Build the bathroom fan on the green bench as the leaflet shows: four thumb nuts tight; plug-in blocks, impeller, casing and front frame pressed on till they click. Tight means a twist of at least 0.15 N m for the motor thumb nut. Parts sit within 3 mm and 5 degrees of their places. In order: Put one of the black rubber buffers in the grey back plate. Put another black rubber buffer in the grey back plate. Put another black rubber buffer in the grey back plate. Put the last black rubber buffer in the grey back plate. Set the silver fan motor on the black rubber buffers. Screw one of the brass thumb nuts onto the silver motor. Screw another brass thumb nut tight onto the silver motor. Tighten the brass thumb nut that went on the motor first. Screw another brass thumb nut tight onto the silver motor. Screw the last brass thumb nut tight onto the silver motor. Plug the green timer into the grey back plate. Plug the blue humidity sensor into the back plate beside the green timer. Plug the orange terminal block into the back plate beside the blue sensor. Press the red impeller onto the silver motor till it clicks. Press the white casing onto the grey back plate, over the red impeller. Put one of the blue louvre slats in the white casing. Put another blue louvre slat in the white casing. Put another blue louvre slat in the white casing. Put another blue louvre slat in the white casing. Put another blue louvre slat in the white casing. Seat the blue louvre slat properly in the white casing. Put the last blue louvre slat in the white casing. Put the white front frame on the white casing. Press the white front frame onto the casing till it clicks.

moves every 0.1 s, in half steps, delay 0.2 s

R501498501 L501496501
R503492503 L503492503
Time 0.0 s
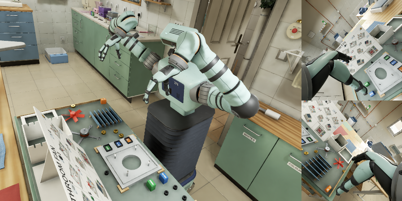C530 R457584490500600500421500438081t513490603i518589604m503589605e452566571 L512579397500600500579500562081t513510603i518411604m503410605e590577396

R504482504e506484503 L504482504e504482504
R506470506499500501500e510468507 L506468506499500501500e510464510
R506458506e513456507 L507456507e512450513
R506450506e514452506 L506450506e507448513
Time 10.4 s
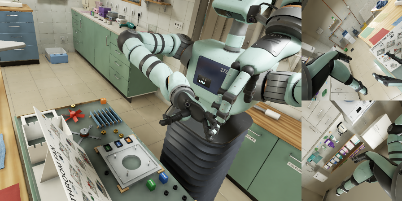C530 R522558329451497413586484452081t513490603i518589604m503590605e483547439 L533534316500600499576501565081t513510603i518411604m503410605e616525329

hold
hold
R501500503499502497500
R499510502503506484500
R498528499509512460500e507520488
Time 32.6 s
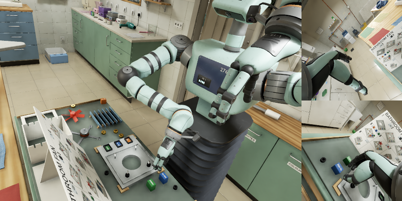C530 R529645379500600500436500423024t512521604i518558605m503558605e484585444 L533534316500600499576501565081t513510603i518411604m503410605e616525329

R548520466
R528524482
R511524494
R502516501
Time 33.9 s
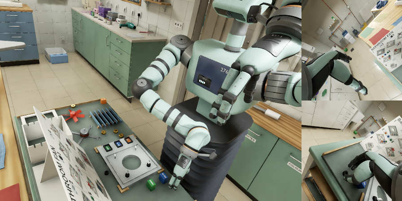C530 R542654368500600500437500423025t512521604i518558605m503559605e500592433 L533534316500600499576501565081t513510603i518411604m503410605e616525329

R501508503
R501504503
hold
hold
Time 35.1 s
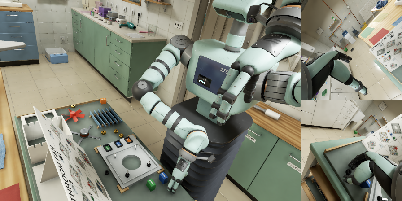C530 R542657368500600500437500423029t512519604i518560605m503560605e501594433 L533534316500600499576501565081t513510603i518411604m503410605e616525329

Rt500504500i500496500m500495500
Ri500496500m500495500
Rt500504500i500496500m500495500
Rt500504500i500496500m500495500
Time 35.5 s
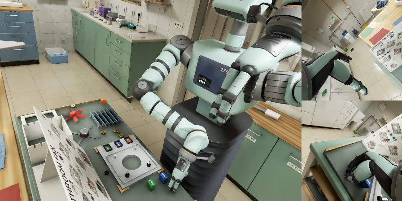C530 R542657368500600500437500423016t513525604i518554605m503553605e501594433 L533534316500600499576501565081t513510603i518411604m503410605e616525329

Rt500504500i500496500m500494500
Rt500499500i500495500m500500499
Rt500503499i500499500m500498499
Rt501509497i500497498m501497498
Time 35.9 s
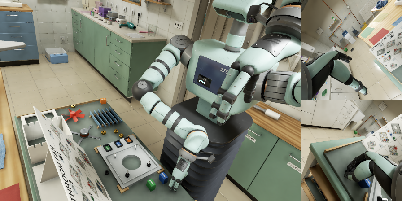C530 R542657368500600500437500423010t513527605i518551606m503549606e501594433 L533534316500600499576501565081t513510603i518411604m503410605e616525329

Rt501514495i500495497m501495498
Rt501510497i500495498m500496498
Rt500509498
Rt500508498
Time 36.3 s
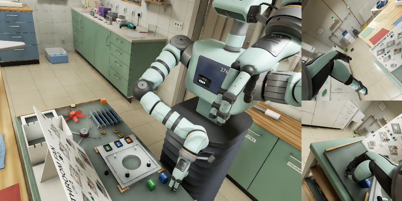C530 R542657368500600500437500423008t513529604i518550605m504549605e501594433 L533534316500600499576501565081t513510603i518411604m503410605e616525329

hold
hold
R498478504
R492458508
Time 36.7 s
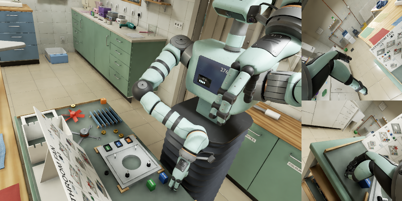C530 R542657368500600500437500423008t513529604i518550605m503549605e501594433 L533534316500600499576501565081t513510603i518411604m503410605e616525329

R471448516e463468510
R447450527t500510496i499494498
R423466536t500511496m501495498
R409482543t500512496i499493498
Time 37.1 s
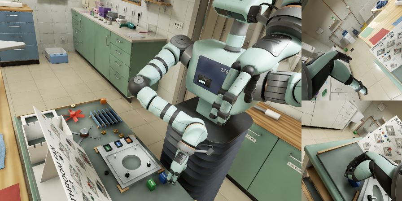C530 R537649370500600500437500423008t513529604i518550605m503549605e496590434 L533534316500600499576501565081t513510603i518411604m503410605e616525329

R406492546
R404494545i499492497e441472570
R404492545e446468573
R404492545e452470575
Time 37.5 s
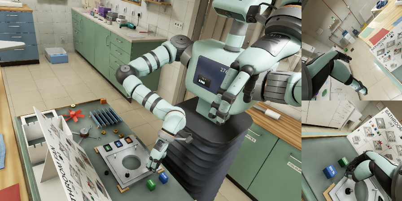C530 R518646379501600500437500423007t514530604i518550605m503549605e482585447 L533534316500600499576501565081t513510603i518411604m503410605e616525329

R406494546e460474576
R406494544e467472575
R412492540
R425494537
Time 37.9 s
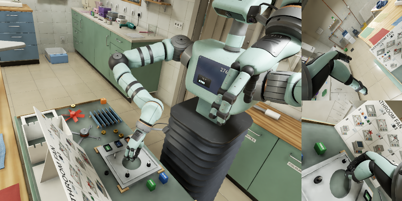C530 R496645389501600500437500423007t513529604i517549605m503549605e471579464 L533534316500600499576501565081t513510603i518411604m503410605e616525329

R447502527
R469508517
R485508509t499510497i500494498
R497506503t499508498i500496499m500496499
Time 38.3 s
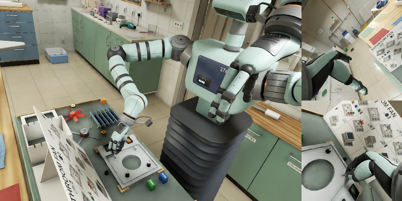C530 R482645395501600500437500423007t513529604i517549605m503549605e467574477 L533534316500600499576501565081t513510603i518411604m503410605e616525329

hold
hold
hold
hold
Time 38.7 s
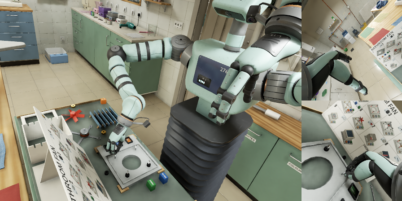C530 R481646396500600500437500423008t513529604i518550605m503549606e467575478 L533534316500600499576501565081t513510603i518411604m503410605e616525329

R502498501
R504498500
R504500500
R502502501
R499504502
R501502503
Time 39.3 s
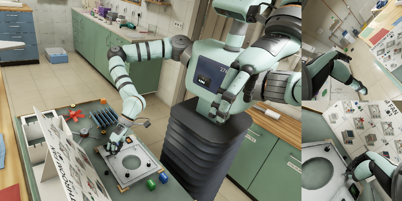C530 R481647395501600500437500423008t513529604i518550605m503549606e467575477 L533534316500600499576501565081t513510603i518411604m503410605e616525329

R501502503
R501502503
R502506501
R502508501i500495498m501495497
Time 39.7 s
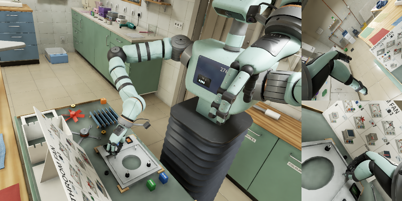C530 R481648395500600500437500423008t513529604i518550605m503549606e467576477 L533534316500600499576501565081t513510603i518411604m503410605e616525329

R502508501
R502508501t500509497
R501508503t500510496
R501510503t500511496i499495498
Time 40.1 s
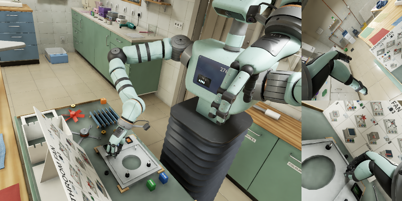C530 R481650395500600500437500423007t513529604i518549605m503549605e467578477 L533534316500600499576501565081t513510603i518411604m503410605e616525329

R502510501
R502508501i499494498
R502508501m501494498
R502506501t501511496
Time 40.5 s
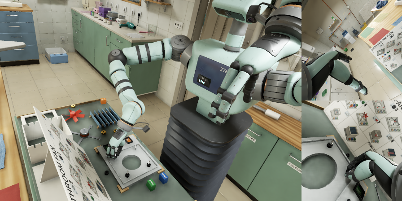C530 R481653395500600500437500423007t512529604i518549605m503549605e468579477 L533534316500600499576501565081t513510603i518411604m503410605e616525329

Rt501512496
Ri500493498
hold
hold
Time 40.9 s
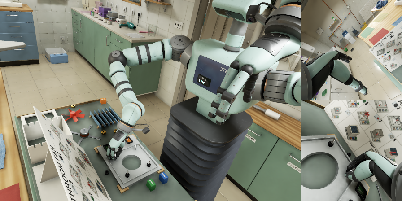C530 R481654395500600500437500423007t512529604i518549605m504549606e468580477 L533534316500600499576501565081t513510603i518411604m503410605e616525329

Rt501507498i499497499m500496499
R502496501t500501500i499500500m500499500
Rt500499500i500501500m500501500
R502494501t500499500i500502500m500502500e497492497
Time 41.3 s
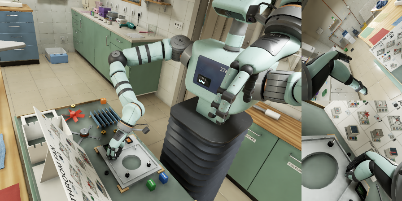C530 R481654395500600500437500423007t512529604i518549605m504549606e468580477 L533534316500600499576501565081t513510603i518411604m503410605e616525329

R501484503500494500500t500498500i500502500m500502500e494482499
R501468503500486500500t500498500i500503500m500503500
R500456500500478500500t500494500i500506500m500507499
R500452496500470500500t501495500
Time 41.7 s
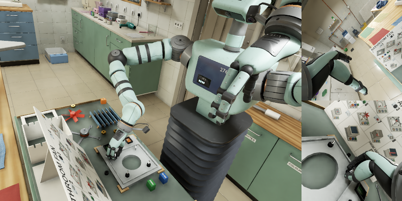C530 R481653395501600500437500422012t512527604i518551605m503551606e468579477 L533534316500600499576501565081t513510603i518411604m503410605e616526329

R498464490500466500500m500504499
R495480482500464500500i500502500m500501500
R493494477500464500500
R492500474500464500500
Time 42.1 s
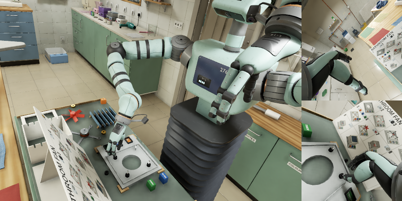C530 R481644394500600500456500410023t513522604i518557605m503558605e466571479 L533534316500600499576501565081t513510603i518411604m503410605e616525329

R492502473500464500500e503474469
R492502473498464499500e505468459
R493504475498462499500e508466453
R493504475500462500500e512464448
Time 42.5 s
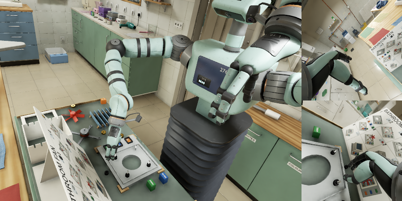C530 R479645388500600501482501402024t513521604i518558605m503558605e466566474 L533534316500600499576501565081t513510603i518411604m503410605e616525329

R492502474500464500500e514476447
R490504474499466502500e510512472
R496514479499468502500e505558493
R500522489500470500500e505574504
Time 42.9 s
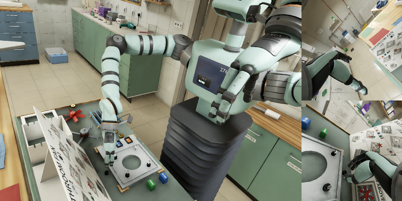C530 R477646383501600500507500400024t513521604i518558605m503558605e468559464 L533534316500600499576501565081t513510603i518411604m503410605e616525329

R499522497498476499500e507560503
R499518502498484499500
R503512503500492500500
R503508503499496502500
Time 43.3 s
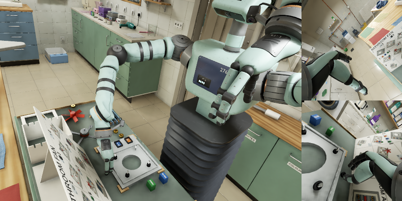C530 R476650378500600500531500405024t513521604i518558605m503558605e469571463 L533534316500600499576501565081t513510603i518411604m503410605e616525329

hold
hold
hold
R501506503t500497500i500503500m500502500
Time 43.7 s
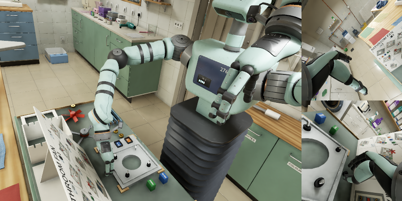C530 R476653378500600500535500406024t513521604i518558605m503558605e470574463 L533534316500600499576501565081t513510603i518411604m503410605e616525329

R499516502
R499516502m500502500
R501512503
R501506503
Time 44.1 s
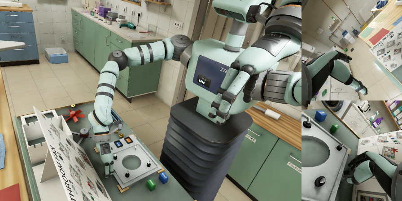C530 R476656378500600500535500406028t513519604i518560605m503560605e470576463 L533534316500600499576501565081t513510603i518411604m503410605e616525329

R502502501
hold
R503498503
hold
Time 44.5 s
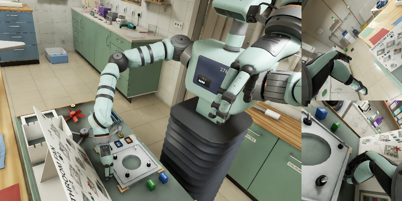C530 R475657378500600500535500406029t513518604i518561605m503560605e471578463 L533534316500600499576501565081t513510603i518411604m503410605e616525329

hold
Rt500503500i500498500m500497500
Rt500505500i500496500m500495500
Rt500505500i500496500m500495500
Rt500505500i500495500m500494500
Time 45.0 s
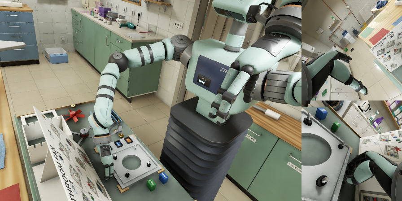C530 R476657378500600500535500406027t513520604i518560605m503559605e471578463 L533534316500600499576501565081t513510603i518411604m503410605e616525329

Rt500504500i500495500m500494500
Rt500504500i500495500m500494500
Rt500505500i500495500m500494500
Rt500505500i500495500m500494500
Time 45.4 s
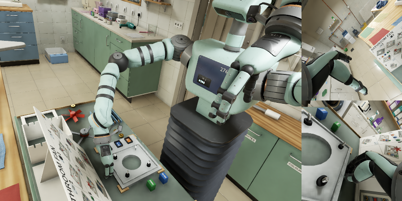C530 R476657378500600500535500406016t513524605i518554605m503552606e471578463 L533534316500600499576501565081t513510603i518411604m503410605e616525329

Rt500506500i500495500m500494500
Rt500500499i500495500m500499499
Ri500495500
Rt500507498i499498499m500496498
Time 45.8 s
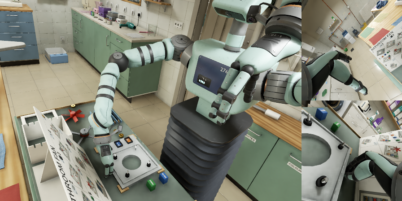C530 R476657378500600500535500406009t513526605i518548606m503548607e471578463 L533534316500600499576501565081t513510603i518411604m503410605e616525329

R501496503t500513497i499497498m500494498
R501494503t501517496i499493497m501493498
R501478503t500513497i500494498
R505460509t500510497m501492497
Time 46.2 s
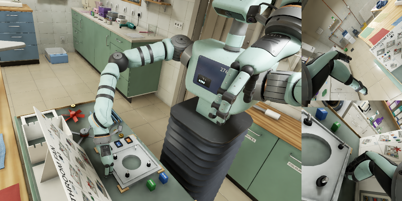C530 R476657378500600500535500406007t513528605i518547605m503548606e471578463 L533534316500600499576501565081t513510603i518411604m503410605e616525329

R518448523i500497499m500491496
R535446544t499510497m500490496
R551462564t499512496i499496498e483430534
R560480577t499513495i499495497m501490495
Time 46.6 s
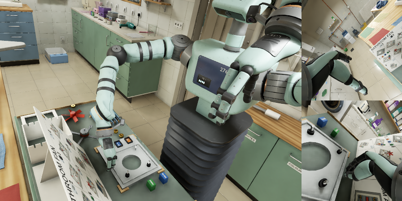C530 R478649382499600499535500406005t514529605i518545605m503549607e469571466 L533534316500600499576501565081t513510603i518411604m503410605e616525329

R566488584t499514495
R569490583
R565492575
R554494565
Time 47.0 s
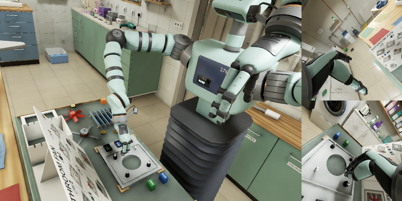C530 R489645395499600499535499406004t514530605i518544604m503548607e466555473 L533534316500600499576501565081t513510603i518411604m503410605e616525329

R538500547
R525506528501500498500
R513510515t498512496i500497499
R505508504t497510497i500499500m501491496
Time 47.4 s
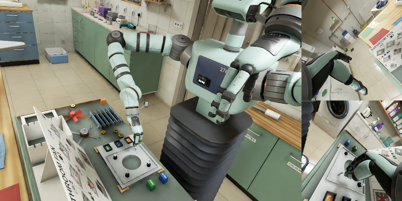C530 R501644410500600499535500406004t514530605i518544604m503548607e464560486 L533534316500600499576501565081t513510603i518411604m503410605e616525329

hold
Rt497510497
hold
hold
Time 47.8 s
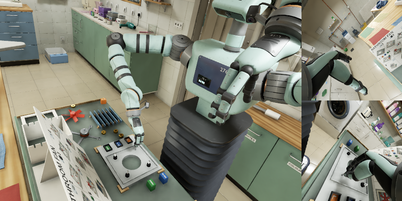C530 R501646410500600500535500406005t514529605i518545604m502549607e465562487 L533534316500600499576501565081t513510603i518411604m503410605e616525329

hold
R504498502t498511496i499497499m501490495
R504500502
R502502501t498512496
R502504501i500497499m502490495
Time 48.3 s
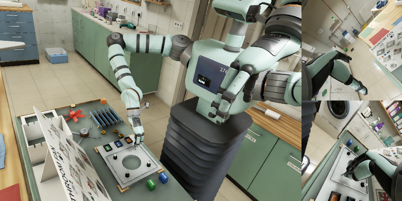C530 R501646411500600500535500406005t513529605i518545604m502549607e464562487 L533534316500600499576501565081t513510603i518411604m503410605e616525329

R502504501
R501504503
R501504503
R502504501
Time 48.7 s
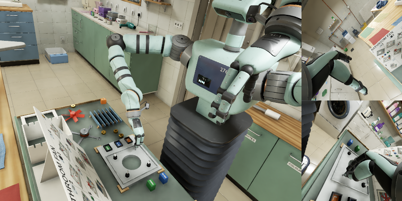C530 R502647410500600500535500406005t513529605i518545604m503549607e465564487 L533534316500600499576501565081t513510603i518411604m503410605e616525329

R504506502
R503508503
R501508503
R502508501
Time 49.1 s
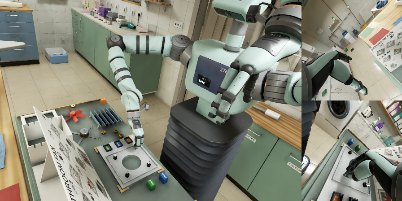C530 R502649410500600500535500406005t513529605i518544604m503549607e465565487 L533534316500600499576501565081t513510603i518411604m503410605e616525329

R502510501
R501510503
R501508503
R502508501
